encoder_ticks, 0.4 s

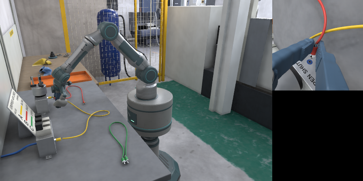R joints 1 35 98 -49 51 29, 627 -158 54, 10 -59 -80, -3 80 -60, 10. Torso joints 99. Base. Camera 768 1195 618, -44 -81 -38, -88 48 -1
2061,2452,3158,1487,2628,2380,10,99,0,0,2048

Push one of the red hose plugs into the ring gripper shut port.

2061,2496,3086,1545,2703,2379,0,99,0,0,2048
